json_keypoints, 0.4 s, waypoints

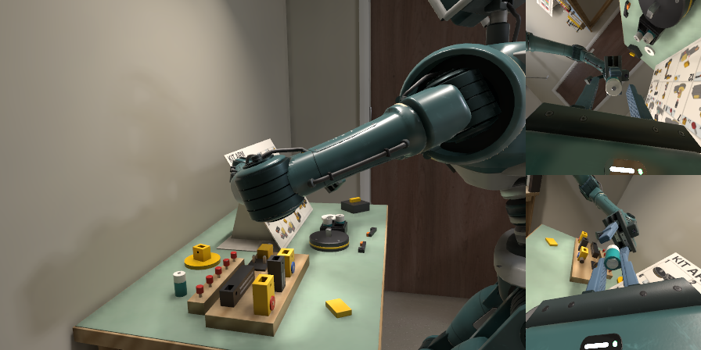R 453 -16 952, 0 100 1, 70 0 71, 25. L 450 21 959, -13 -97 -22, 87 0 -50, 50. Base. Camera -75 899 1164, 59 -79 -18, -81 -59 -5
{"right": {"points": [453.6, -135.6, 951.5, 437.6, -15.5, 936.5, 468.9, -15.6, 968.2]}, "left": {"points": [465.6, 137.1, 986.3, 480.5, 21.2, 942.0, 420.2, 21.1, 976.9]}, "base": [0.0, 0.0, 0.000]}

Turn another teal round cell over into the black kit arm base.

{"right": {"points": [458.3, -185.3, 966.9, 447.8, -69.0, 937.5, 461.7, -65.8, 952.0]}, "left": {"points": [477.3, 210.3, 998.3, 494.7, 103.8, 935.3, 434.1, 96.8, 968.8]}}
